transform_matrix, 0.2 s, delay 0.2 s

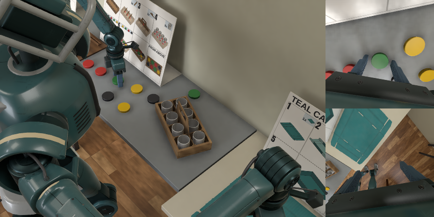R 500 -344 343, 0 0 -100, 0 -100 0, 110. L 189 497 15, 0 0 -100, 24 -97 0, 64. Base. Camera 269 -727 1124, 6 68 -73, 100 -8 1
right matrix: 1.000 -0.001 0.000 0.500 -0.001 -1.000 0.001 -0.344 0.000 -0.001 -1.000 0.343; gripper: 0.110
left matrix: 0.970 0.244 -0.001 0.189 0.244 -0.970 -0.003 0.497 -0.001 0.002 -1.000 0.015; gripper: 0.064
base: 0.000 0.000 0.000

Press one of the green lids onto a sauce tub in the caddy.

left matrix: 0.970 0.244 -0.001 0.189 0.244 -0.970 -0.002 0.497 -0.001 0.001 -1.000 0.015; gripper: 0.043
